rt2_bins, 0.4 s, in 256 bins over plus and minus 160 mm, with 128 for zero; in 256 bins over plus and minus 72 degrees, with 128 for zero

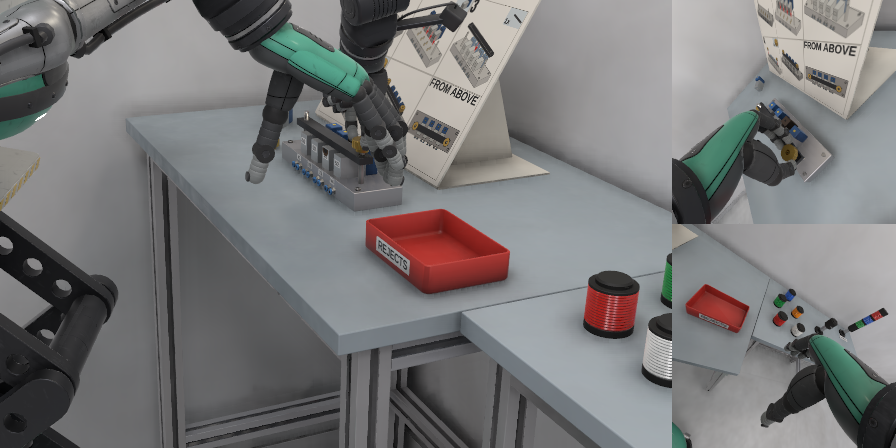R 410 -170 187, 0 0 -100, 99 17 0, 96, tips 15 -12 123, 21 106 124, 4 106 125, -13 107 122, -28 104 102. L 462 256 94, 0 0 -100, 18 -98 0, 24, tips 15 -27 124, 24 -67 126, 6 -66 125, -11 -43 56, -22 -42 51. Camera 410 -1021 466, 1 93 -36, 100 -1 2

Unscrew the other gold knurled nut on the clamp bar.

0 128 128 128 128 128 128 0 128 128 128 128 128 128 128 128 128 128 128 128 128 128 128 128 128 128 128 128 128 159 128 131 128 128 124 127 128 123 128 128 130 132 128 129 131
